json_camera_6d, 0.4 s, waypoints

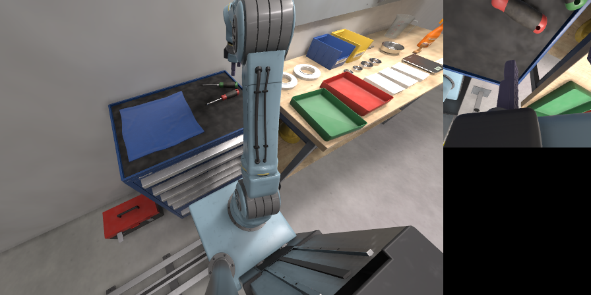R 54 -340 666, 0 55 83, 37 -77 51, 72. Base. Camera 1479, 0 -55 -84
{"arm": {"position": [0.054, -0.340, 0.666], "rotation": [-0.929, -0.306, 0.207, 0.370, -0.775, 0.513], "gripper": 0.072}, "base": [0.000, 0.000, 0.000]}

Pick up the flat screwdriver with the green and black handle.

{"arm": {"position": [0.092, -0.362, 0.736], "rotation": [-0.996, -0.077, 0.050, 0.092, -0.834, 0.544], "gripper": 0.072}, "base": [0.000, 0.000, 0.000]}
